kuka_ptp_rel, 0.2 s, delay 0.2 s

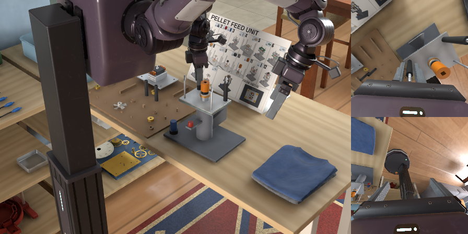R joints -1 135 -17 114 -76 51 153, 271 -439 1208, -36 17 -92, -73 -67 16, 110. L joints 93 29 -118 104 -63 -5 138, 434 109 973, 3 -1 -100, -42 -91 -1, 25. Torso joints 878. Base. Camera -538 -1252 1914, 45 70 -55, 84 -55 -1

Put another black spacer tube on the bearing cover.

R: PTP_REL {A1 -0.11, A2 0.02, A3 0.03, A4 -0.10, A5 0.00, A6 0.04, A7 -0.06}
L: PTP_REL {A1 3.82, A2 1.74, A3 3.33, A4 3.04, A5 -4.45, A6 3.41, A7 2.55}
